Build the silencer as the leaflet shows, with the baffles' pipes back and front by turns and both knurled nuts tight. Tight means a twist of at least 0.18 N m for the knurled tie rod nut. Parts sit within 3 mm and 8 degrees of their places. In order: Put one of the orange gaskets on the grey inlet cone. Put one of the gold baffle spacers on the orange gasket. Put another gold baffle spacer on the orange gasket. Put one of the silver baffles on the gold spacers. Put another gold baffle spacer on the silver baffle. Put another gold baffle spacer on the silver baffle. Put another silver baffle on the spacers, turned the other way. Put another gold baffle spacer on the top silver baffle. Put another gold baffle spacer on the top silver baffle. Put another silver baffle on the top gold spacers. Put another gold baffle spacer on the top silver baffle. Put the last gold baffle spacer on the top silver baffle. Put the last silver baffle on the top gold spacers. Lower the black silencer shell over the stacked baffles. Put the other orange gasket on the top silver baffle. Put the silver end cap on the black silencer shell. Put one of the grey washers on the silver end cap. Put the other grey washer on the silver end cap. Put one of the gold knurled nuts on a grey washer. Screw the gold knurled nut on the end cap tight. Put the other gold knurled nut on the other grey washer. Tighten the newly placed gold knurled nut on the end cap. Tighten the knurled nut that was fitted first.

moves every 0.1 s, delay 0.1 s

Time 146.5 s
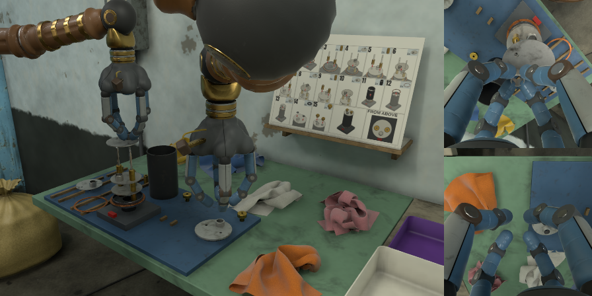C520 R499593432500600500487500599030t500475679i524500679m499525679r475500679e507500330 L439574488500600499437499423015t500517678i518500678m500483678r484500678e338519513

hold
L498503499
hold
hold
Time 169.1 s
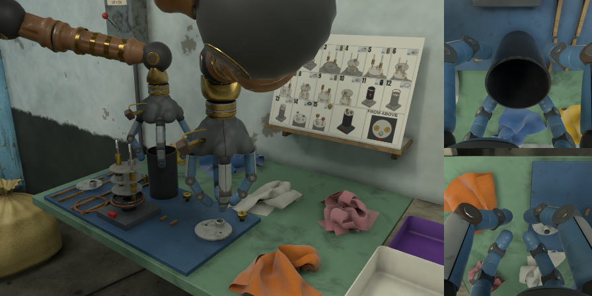C520 R499593431500600500487500599030t500475679i524500679m499525679r475500679e506500330 L455600517499600500401499487099t500559679i560500679m500440679r440500679e353505520

Lt500494500i495500500m500506500r505500500
Lt500494500i495500500m500506500r505500500
Lt500498500i495500500m500506500r505500500
Li495500500m500506500r505500500
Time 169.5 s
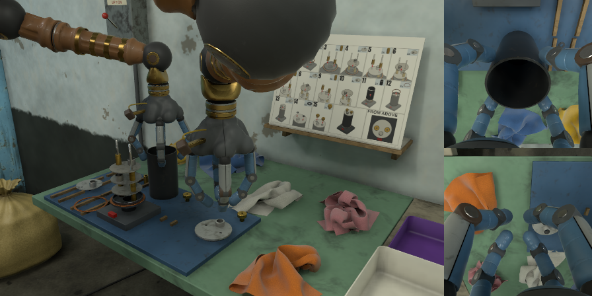C520 R499593431500600500487500599030t500475679i524500679m499525679r475500679e506500330 L455600517499600500401499487086t500553680i554500679m500447679r446500679e353505520

L500498499t500500499i500501500m500501499r505500500
L503494498t500492498i493500498m500508497r507500498
L506491496t500482494i479499493m500522492r521500493
L505497496t500473490i465499486m500535486r533500486
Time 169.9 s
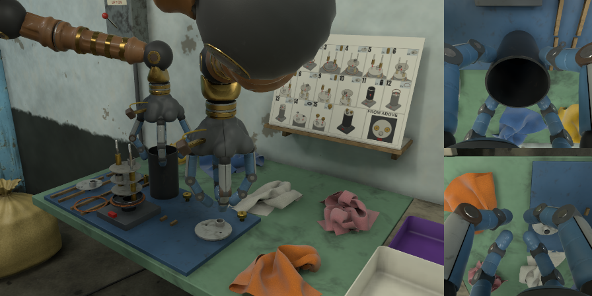C520 R499593432500600500487500599030t500475679i524500679m499525679r475500679e506500330 L456599516499600500401499487084t500552679i553500679m500448679r449500679e354504520

L502504497t500472489i462500484m500538484r536500484
L499505498t500473490i463501485r536500485
hold
hold
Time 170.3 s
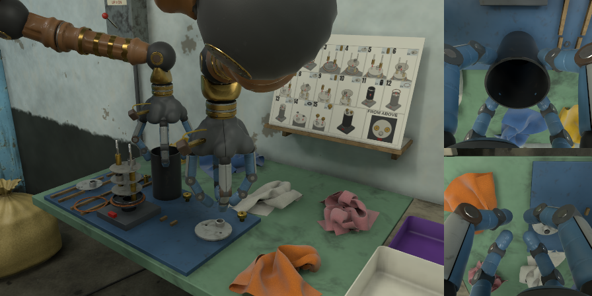C520 R499593431500600500487500599030t500475679i524500679m499525679r475500679e506500330 L458600515499600500401499487082t500550678i551500678m500449678r450500678e356505519

L499501499t500486496i481500494m500520494r519500494
Lt500500499i499500500m500501500r501500500
Lt500501500i501500500m500499500r499500500
Lt500501500i501500500m500499500r499500500
Lt500501500i502500500m500498500r499500500
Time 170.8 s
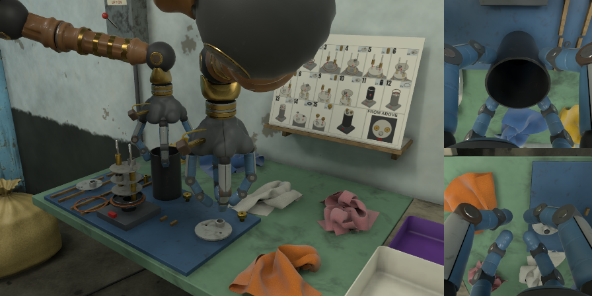C520 R498593432500600500487500599030t500475679i524500679m499525679r475500679e506500330 L458600515499600500401499487085t500552678i552500678m500448678r448500679e356505519

Lt500502500i502500500m500498500r498499500
Lt500508500i509500500m500491500r491500500
L498499500t500514500i512500500m500488500r485500500
Lt500510500i509500500r489500500
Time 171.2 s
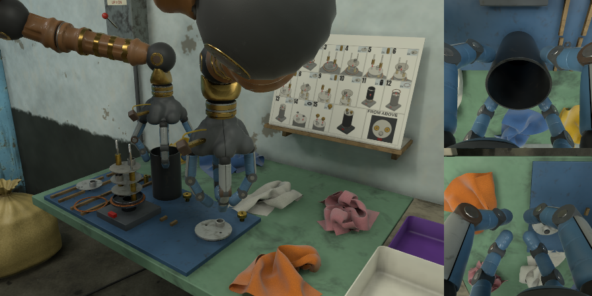C520 R499593432500600500487500599030t500475679i524500679m499525679r475500679e506500330 L458601515499600500401499487092t500556679i556500678m500444679r444500679e356505519

Li505500500r495500500
hold
hold
L499490500
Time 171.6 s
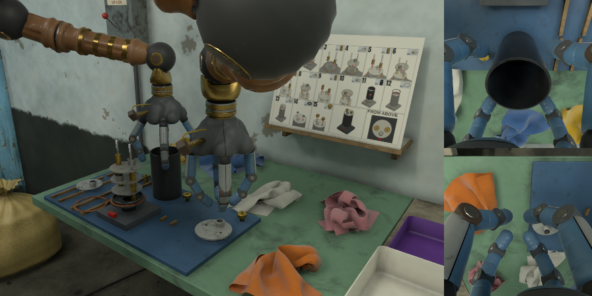C520 R499593431500600500487500599030t500475679i524500679m499525679r475500679e506500330 L457600515499600500401499487112t500566679i565500678m500435678r434500679e356505519

L499474500
L493467506e494486513
L482472516e484487515
L471483527e475492514
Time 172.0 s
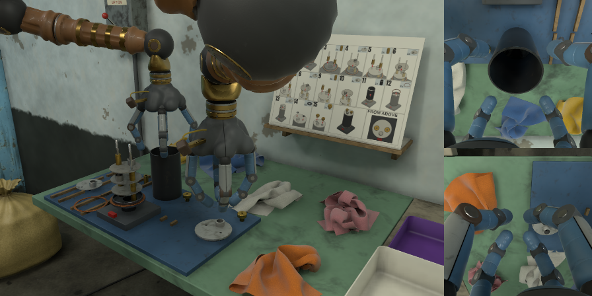C520 R499593431500600500487500599030t500475679i524500679m499525679r475500679e506500330 L456590517500600500401500487112t500566679i565500678m500435678r434500679e354502522

L463498534e469498511
L463506535e470500507
L469506530e476500505
L479503519
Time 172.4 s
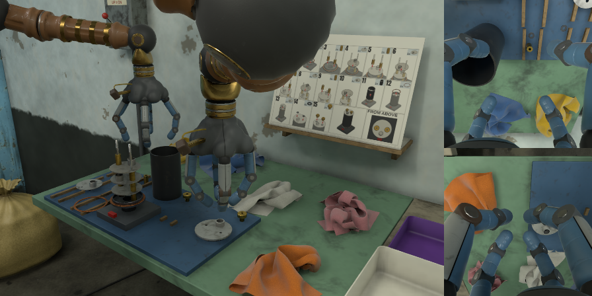C520 R498593432500600500487500599030t500475679i524500679m499525679r475500679e507500330 L441590531500600500401500487112t500566679i565500678m500435678r434500679e340500527

L490501508
hold
hold
hold
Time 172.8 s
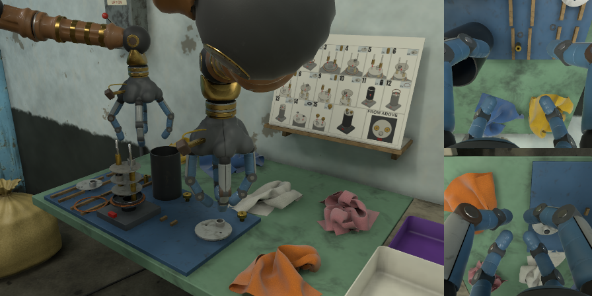C520 R498593431500600500487500599030t500475679i524500679m499525679r475500679e507500330 L438590535499600500401499487112t500566679i565500678m500435678r434500679e335500528

L498508500t500494500i495500500m500505500r506500500
L497517501t500489500i489500500m500511500r511500500
L497526500t500488500i488500500m500512500r512500500
L498531500t500488500i489500500m500512500r512500500
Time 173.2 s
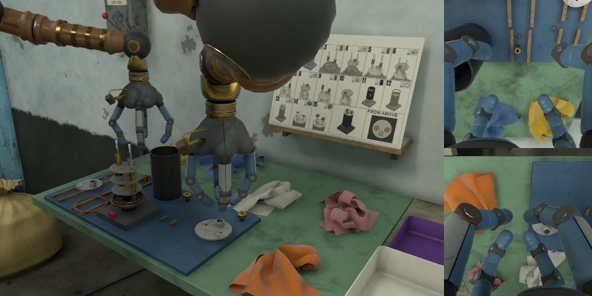C520 R499593431500600500487500599030t500475679i524500679m499525679r475500679e507500330 L438595535499600500401499487098t500558679i559500678m500441679r441500679e336502527

L498534499t500488500i489500500m500511500r512500500e508511490
L498533499t500488500i489500500m500511500r512500500e508510491
L497527499t500488500i489500500m500511500r512500500e507509492
L498518500t500488500i489500500m500511500r512500500e506506494
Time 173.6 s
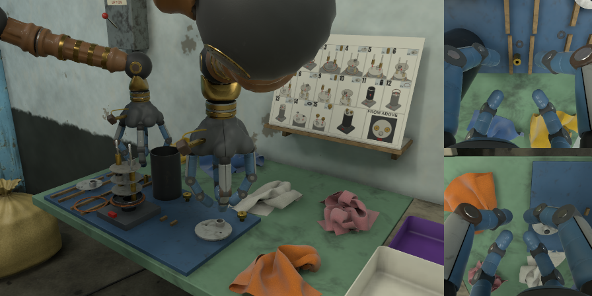C520 R499593431500600500487500599030t500475679i524500679m499525679r475500679e507500330 L437610535499600499401499487070t500543679i546500679m500454679r455500679e338507523

L498508499t500488500i489500500m500512500r512500500
L498502499t500488500i489500500m500512500r513500500
Lt500489500i488500500m500512500r513500500
Lt500495500i488500500m500511500r506500500
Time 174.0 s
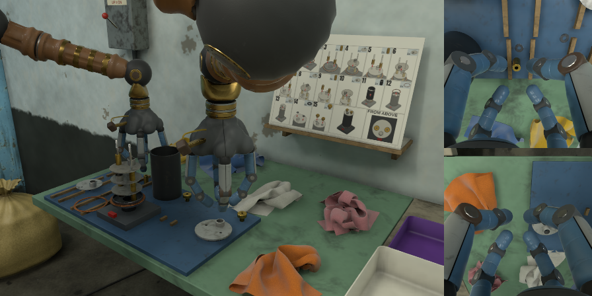C520 R499593431500600500487500599030t500475679i524500679m499525679r475500679e507500330 L437614535499600500401499487041t500528679i533500679m500468679r469500679e339508522

Lt500496500i495500500m500505500r506500499
L499500500t500499500i498500500r502500500
L500510499t500496498i496500497m500504497r507500497
L501522498t500499500i499500500m500502500r501500500
